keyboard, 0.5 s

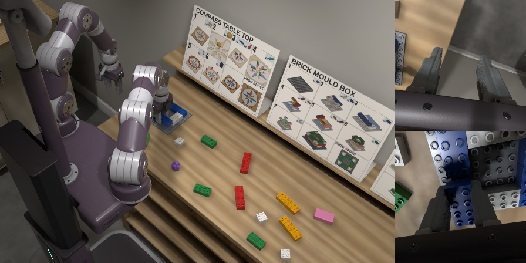R -122 1406 1324, 0 100 0, 65 0 76, 31. L -327 1317 1409, 0 100 -1, -85 1 53, 48. Base. Camera 1448, 2 75 66, 100 -2 0

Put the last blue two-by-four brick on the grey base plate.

R> f11 w2 x31
